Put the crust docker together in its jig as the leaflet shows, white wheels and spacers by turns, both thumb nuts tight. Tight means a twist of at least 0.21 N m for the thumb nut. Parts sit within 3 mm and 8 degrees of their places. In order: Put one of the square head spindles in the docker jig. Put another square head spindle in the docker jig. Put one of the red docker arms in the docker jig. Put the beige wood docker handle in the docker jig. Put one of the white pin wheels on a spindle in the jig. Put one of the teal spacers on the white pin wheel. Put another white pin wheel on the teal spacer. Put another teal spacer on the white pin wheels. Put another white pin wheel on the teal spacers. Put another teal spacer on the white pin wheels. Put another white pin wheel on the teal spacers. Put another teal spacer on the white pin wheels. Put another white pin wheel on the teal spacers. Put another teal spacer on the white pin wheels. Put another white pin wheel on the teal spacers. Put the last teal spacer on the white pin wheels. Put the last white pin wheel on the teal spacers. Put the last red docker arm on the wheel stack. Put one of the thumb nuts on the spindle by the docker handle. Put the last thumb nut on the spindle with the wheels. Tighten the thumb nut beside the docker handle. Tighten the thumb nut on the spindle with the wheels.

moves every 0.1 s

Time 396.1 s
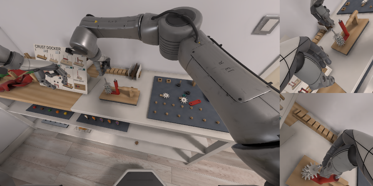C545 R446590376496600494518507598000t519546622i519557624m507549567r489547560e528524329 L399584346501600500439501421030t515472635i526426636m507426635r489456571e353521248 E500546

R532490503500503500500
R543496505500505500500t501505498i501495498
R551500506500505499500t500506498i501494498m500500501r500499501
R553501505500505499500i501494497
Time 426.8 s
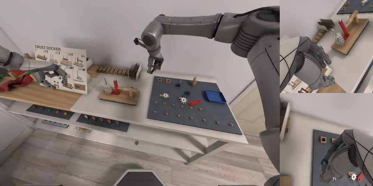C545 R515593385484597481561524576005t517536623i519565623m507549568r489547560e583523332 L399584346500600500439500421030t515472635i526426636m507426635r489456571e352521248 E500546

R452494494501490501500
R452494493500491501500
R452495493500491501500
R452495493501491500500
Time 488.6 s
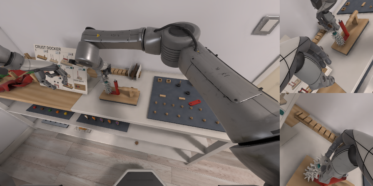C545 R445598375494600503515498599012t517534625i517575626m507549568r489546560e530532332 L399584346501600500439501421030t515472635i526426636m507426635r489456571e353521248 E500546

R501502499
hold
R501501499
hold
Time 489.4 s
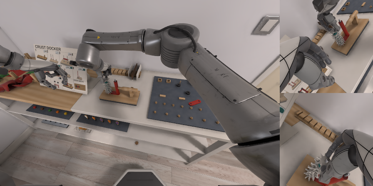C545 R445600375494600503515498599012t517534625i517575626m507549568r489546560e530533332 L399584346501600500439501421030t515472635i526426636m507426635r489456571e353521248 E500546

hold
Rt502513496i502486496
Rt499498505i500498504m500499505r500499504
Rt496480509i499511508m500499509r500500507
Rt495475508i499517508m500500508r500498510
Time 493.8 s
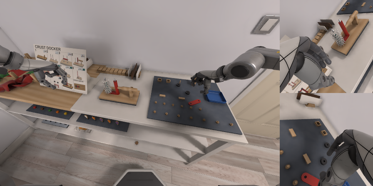C545 R584604359501600501464500593027t515520622i517578624m506547580r489543571e648529274 L398584346501600500439501421030t515472635i526426636m507426635r489456571e352521248 E500546

R529540496t500503500
R517542498t500503500i500499500
R507540498
R502533498500500500500i500498500
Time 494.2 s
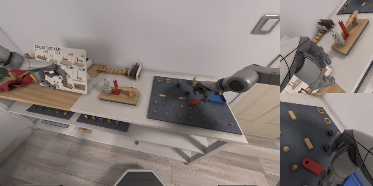C545 R590621358500600500464500593023t515523622i517577624m506547580r489543571e649534273 L398584346500600500439500421030t515472635i526426636m507426635r489456571e352521248 E500546

R500525498t500503500i501496499m500500499r500500499e498507511
R500516499t500499500i500500499m501500500r499500500
R500510500t500501500i500501500m500500501r500500501
R500505499m500500501r500500501
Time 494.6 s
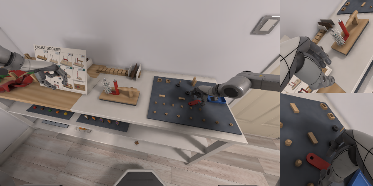C545 R590629358500600500464500593022t515524622i517576623m507547580r489543572e649537276 L398584346500600500439500421030t515472635i526426636m507426635r489456571e352521248 E500546

hold
hold
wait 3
R499500500
hold
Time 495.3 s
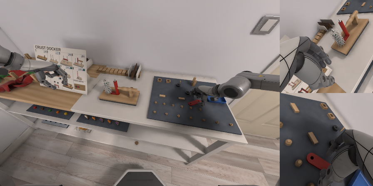C545 R590629358500600500464500593021t515524622i517576623m507547581r489543572e649537276 L398584346500600500439500421030t515472635i526426636m507426635r489456571e352521248 E500546

hold
hold
hold
R500501499
R500503499
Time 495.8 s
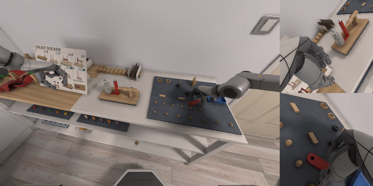C545 R590629358500600500464500593021t515524622i517576623m507547581r489543572e649537276 L398584346500600500439500421030t515472635i526426636m507426635r489456571e352521248 E500546

R500505499
R499505499
R499505499
R500505499
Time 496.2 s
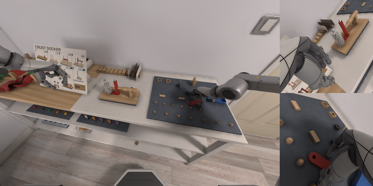C545 R589631358500600500464500593021t515524622i517576623m507547581r489543572e648539277 L398584346500600500439500421030t515472635i526426636m507426635r489456571e352521248 E500546

R500505499
R500503499
R500501500
Ri500501500
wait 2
Rt501503500i500497501
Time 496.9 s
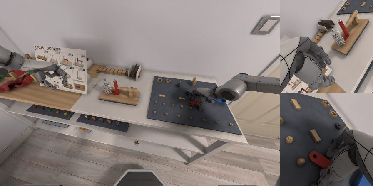C545 R589633359500600500464500593021t515524622i517576623m507547581r489543572e648539278 L398584346500600500439500421030t515472635i526426636m507426635r489456571e352521248 E500546

Rt501505500i500496501
hold
Rt501505500i501495500
Rt501505500i501495500
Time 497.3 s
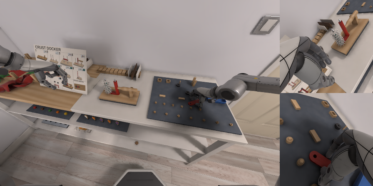C545 R589632359500600501464500593013t516530622i518571623m507547581r489543572e648539278 L398584346500600500439500421030t515472635i526426636m507426635r489456571e352521248 E500546

hold
Rt500501500i499500500
Rt500503499i500497499m500500499r500500498
Rt500504498i500496498m500500497r500500497
Rt500505499i501495499m500500496r500500497
Rr500500497
Rt500504499m500500497r500500497
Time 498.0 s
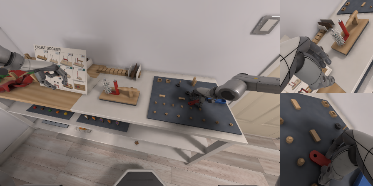C545 R589633359500600500464500593011t517532622i518570623m507547577r489543569e648539278 L398584346500600500439500421030t515472635i526426636m507426635r489456571e352521248 E500546

Rt500504499m500500497r500500497
Rt500504499m500500497r500501498
R500500498
hold
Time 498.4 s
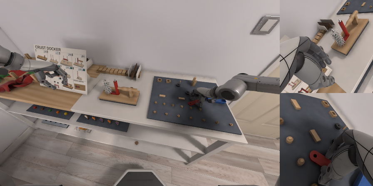C545 R589632358500600500464500593011t517532622i518570623m507547574r489544565e648539278 L398584346500600500439500421030t515472635i526426636m507426635r489456571e352521248 E500546

R500499499
hold
R500498499
R500498499
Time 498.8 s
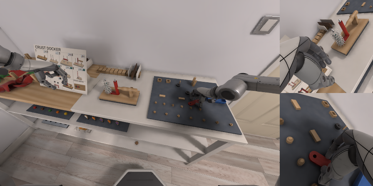C545 R589632358500600500464500593010t517532622i518569623m507547573r489544565e648539278 L398584346500600500439500421030t515472635i526426636m507426635r489456571e352521248 E500546

R500497499t500505499i500495499m500501499r500501499
R500497499t500506498i500494498m500501498r500501498
R500497499t500507498i501493497m500501498
R500497499t500508498i501492497m500500497r500501497
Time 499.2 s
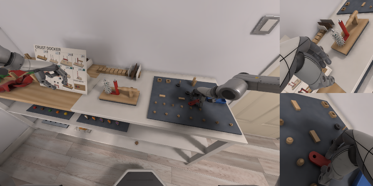C545 R589631358500600500464500593011t517532622i518569624m507548572r489545564e648539277 L398584346500600500439500421030t515472635i526426636m507426635r489456571e352521248 E500546

R500496500t500509498m500500497
R500495500
R500495499
R500495499
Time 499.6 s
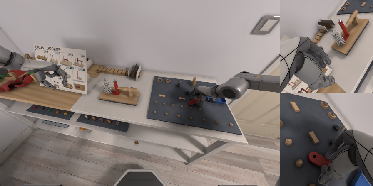C545 R589630358500600500464500593010t517532623i518569624m507548569r489546562e648538277 L398584346500600500439500421030t515472635i526426636m507426635r489456571e352521248 E500546

R500494499t500508497m500501499r500500499
R500495499
hold
hold
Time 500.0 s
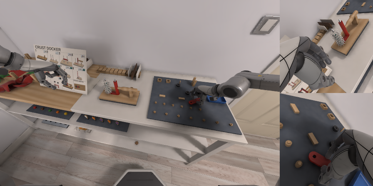C545 R589628358500600500464500593011t517532622i518569624m507549568r489546561e649538276 L398584346500600500439500421030t515472635i526426636m507426635r489456571e352521248 E500546

Rt500508497
Rt500508498
R499499499t500508498
R498498500t500508498
R495496500t500508497
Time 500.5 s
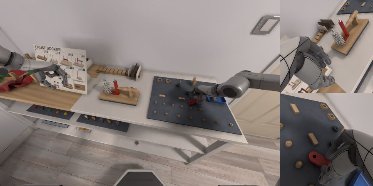C545 R589628358500600500464500593011t517532623i518569624m507549568r489546561e648538277 L398584346500600500439500421030t515472635i526426636m507426635r489456571e352521248 E500546

R492493500t500508497
R488491501t500508497i502491496
R485490501t500508498
R481488501t500508498
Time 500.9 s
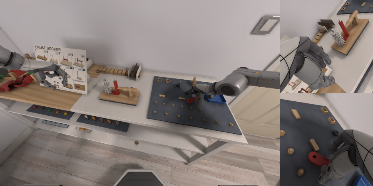C545 R584625359500600500464500593011t517532622i518569624m507549568r489546561e648537279 L398584346500600500439500421030t515472635i526426636m507426635r489456571e352521248 E500546

R479486502t500508498
R475484503t500508497
R471484502t500508497
R468483503500502500500t500508497e489496522
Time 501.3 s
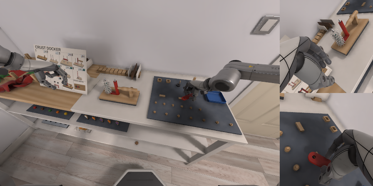C545 R574619360500600500464500593011t517532622i519569624m507549568r489546561e645536284 L398584346500600500439500421030t515472635i526426636m507426635r489456571e352521248 E500546

R466484503500505501500t500508498
R463484504501507501500t500508498
R462485504501508501500t500508498
R462485504501508501500t500509497
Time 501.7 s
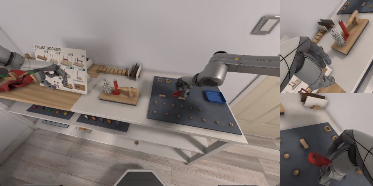C545 R559613362499600501473499596011t517532623i519569624m507549568r489546561e639536295 L398584346500600500439500421030t515472635i526426636m507426635r489456571e352521248 E500546

R462485504501508500500t501509497i501492497
R462485503501507500500t501509497e472496534
R462485504500507501500t501509497
R462485504500507501500t501509497
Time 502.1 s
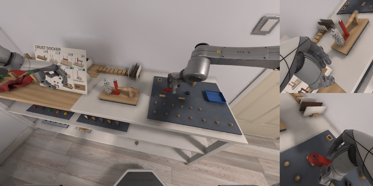C545 R543607364498600502483498599011t517532623i519569624m507549568r489546561e628534308 L398584346500600500439500421030t515472635i526426636m507426635r489456571e352521248 E500546

R462486504501508501500t500509497
R462486504501508501500t500508497
R462486503501507501500t500508497
R463486503501507500500t501508498
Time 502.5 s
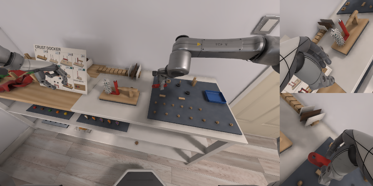C545 R527601366496600503495497600011t517532622i519569624m507549568r489546561e614533320 L398584346500600500439500421030t515472635i526426636m507426635r489456571e352521248 E500546

R463486503501507500500
R463485504501508501500
R462485504501508501500
R462486504501508501500
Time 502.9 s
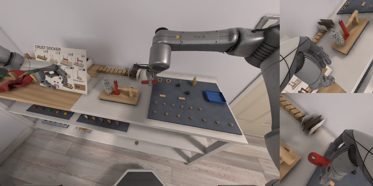C545 R511595367496600504506496600011t517532623i519569624m507549568r489546561e597531329 L399584346500600500439500421030t515472635i526426636m507426635r489456571e352521248 E500546

R462486504501508501500
R462488504501508501500
R462490504501507501500
R462491504501505501500
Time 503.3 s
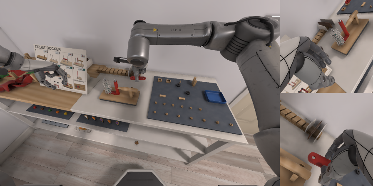C545 R494591369495600505518496598011t517532623i519569624m507549568r489546561e579529334 L399584346500600500439500421030t515472635i526426636m507426635r489456571e352521248 E500546

R462493504
R461495504
R461497505
R463498505
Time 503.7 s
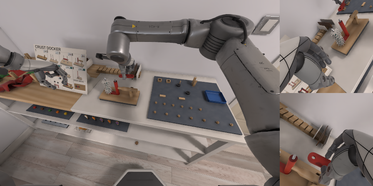C545 R478589372496600505520496598011t517532623i519569624m507549568r489546561e562528336 L399584346500600500439500421030t515472635i526426636m507426635r489456571e352521248 E500546

R465499504
R469499504
R471499503
R474499503
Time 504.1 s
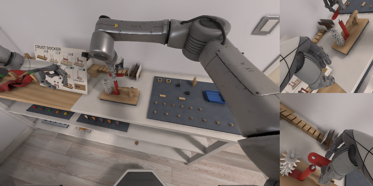C545 R464589373496600505520496598011t517532623i519569624m507549568r489546561e548529336 L399584346500600500439500421030t515472635i526426636m507426635r489456571e353521248 E500546

R477499502
R481501502
R484503501
R490506500
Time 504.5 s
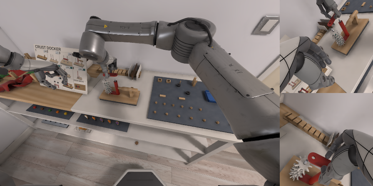C545 R455590375495600505520496598011t517532623i519569624m507549568r489546561e539530334 L399584346500600500439500421030t515472635i526426636m507426635r489456571e353521248 E500546

R495508499
R499508499
R501506499
hold
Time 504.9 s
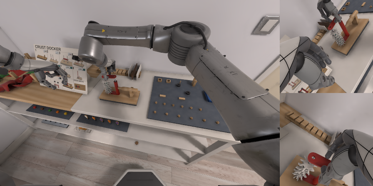C545 R453593375495600505520496598011t517532623i519569624m507549568r489546561e537532334 L399584346501600500439500421030t515472635i526426636m507426635r489456571e353521248 E500546

R501500499
R501499499
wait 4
R502499499
hold
R502499498
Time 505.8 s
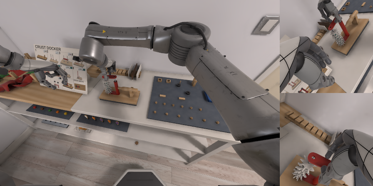C545 R453593375495600506519496598011t517532623i519569624m507549568r489546561e537532334 L399584346501600500439501421030t515472635i526426636m507426635r489456571e353521248 E500546

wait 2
R501499499
hold
R501500499501500501500
R501500499501501502500
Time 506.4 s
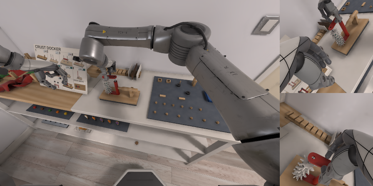C545 R453594375495600506519495598011t517532623i519569624m507549568r489546561e538532334 L399584346501600500439501421030t515472635i526426636m507426635r489456571e353521248 E500546

R502500499501501502500
R502500499501500502500
R502501499501500502500
R502500499500501502500
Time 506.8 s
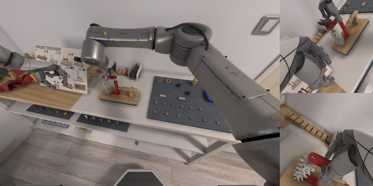C545 R453594375492599507520495598011t517532623i519569624m507549568r489546561e539533335 L399584346501600500439501421030t515472635i526426636m507426635r489456571e353521248 E500546

R501500499500501502500
R501500499501500502500
R502501498501500502500
R502500499501500503500
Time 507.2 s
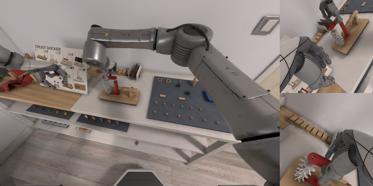C545 R453595375489599508521495598011t517532623i519569624m507549568r489546561e540533335 L399584346501600500439501421030t515472635i526426636m507426635r489456571e353521248 E500546

R501500499
R501500499501500502500
hold
hold
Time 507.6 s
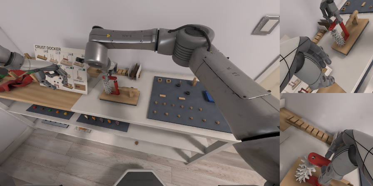C545 R453595375486599509521494598011t517532623i519569624m507549568r489546561e541534336 L399584346501600500439501421030t515472635i526426636m507426635r489456571e353521248 E500546

R501499499500501500500
hold
hold
R501499498
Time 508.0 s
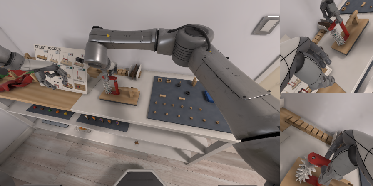C545 R453595375486599509522494597011t517532623i519569624m507549568r489546561e541534336 L399584346501600500439501421030t515472635i526426636m507426635r489456571e353521248 E500546

R501500497
hold
R501501499
R501501499
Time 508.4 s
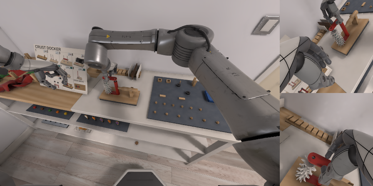C545 R453596375487599509522494597011t517532623i519569624m507549568r489546561e541534336 L399584346501600500439501421030t515472635i526426636m507426635r489456571e353521248 E500546

R501501499
R501501499
R501501499
R501501499
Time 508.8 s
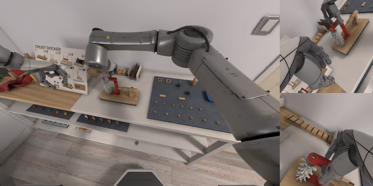C545 R453597375486599509522494597011t517532623i519569624m507549568r489546561e541535336 L399584346501600500439500421030t515472635i526426636m507426635r489456571e353521248 E500546

R501502499
R501502499
R501502499
hold
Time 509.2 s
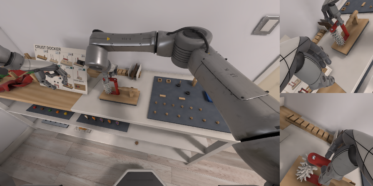C545 R453598375487599509522494597011t517532623i519569624m507549568r489546561e541535336 L399584346501600500439501421030t515472635i526426636m507426635r489456571e353521248 E500546

hold
hold
R501499499
R501500499
R501501499
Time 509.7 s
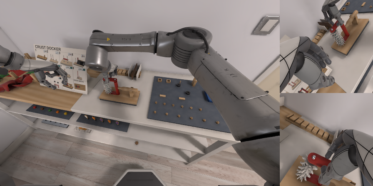C545 R453598375486599509522494597011t517532623i519569624m507549568r489546561e541535336 L399584346501600500439501421030t515472635i526426636m507426635r489456571e353521248 E500546

R501502499
hold
R501501499
R501501499
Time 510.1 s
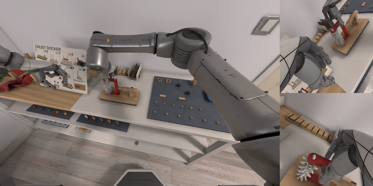C545 R453599375487599509522494597011t517532623i518569624m507549568r489546561e541536336 L399584346501600500439501421030t515472635i526426636m507426635r489456571e353521248 E500546

hold
R501500499
hold
hold
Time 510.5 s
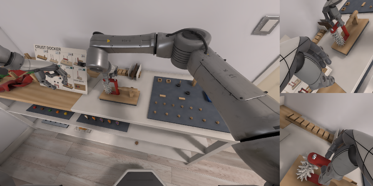C545 R453600375486599509522494597011t517532623i518569624m507549568r489546561e541536336 L399584346501600500439501421030t515472635i526426636m507426635r489456571e353521248 E500546

Rt501507498i500494498
Rt500502499i500498499
Rt500499500i500501500
hold
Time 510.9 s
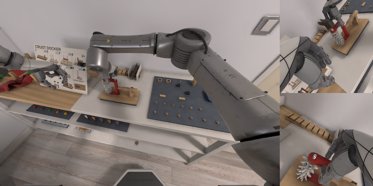C545 R453600375486599509522494597011t517532623i518569624m507549568r489546561e541536336 L399584346501600500439501421030t515472635i526426636m507426635r489456571e353521248 E500546

Rt500498500i500502500
hold
Rt500496500i500503500m500499502r500499502
Rt499494500i499506500m500498507r500499505
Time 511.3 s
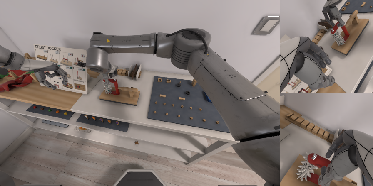C545 R453600375486599509522494597015t516529623i518572624m507548569r489546562e541536336 L399584346501600500439500421030t515472635i526426636m507426635r489456571e353521248 E500546

Rt499493500i499507500m500498508r500499506
Rm500499508r500499506
Rm500500506r500499505
Rr500499504
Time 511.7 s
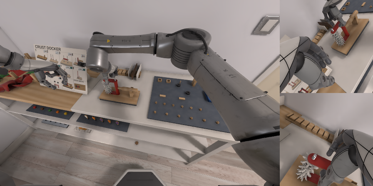C545 R453600375486599509522494597023t515523623i517578624m507547579r489544569e541536336 L399584346501600500439501421030t515472635i526426636m507426635r489456571e353521248 E500546

hold
hold
R501497499r500500501
R501494499
R501491499
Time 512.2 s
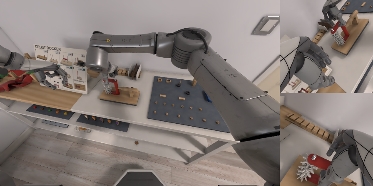C545 R453599375486599509522494597024t515523622i517578624m507547580r489544571e541536336 L399584346501600500439500421030t515472635i526426636m507426635r489456571e353521248 E500546

R502487499
R502485499
R501489498
hold
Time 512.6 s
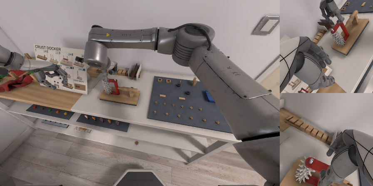C545 R453594375486599509522494597024t515523622i517578624m507547580r489544571e541533335 L399584346501600500439501421030t515472635i526426636m507426635r489456571e353521248 E500546

hold
hold
R501495499
R502489499
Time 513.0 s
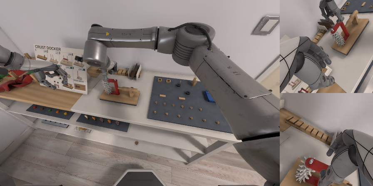C545 R453593375486599509522494597024t515523622i517578624m507547580r489544571e541533335 L399584346501600500439500421030t515472635i526426636m507426635r489456571e353521248 E500546

R505481499
R510477499500499500500
R524481500500498500500
R538489500499496499500e537497503
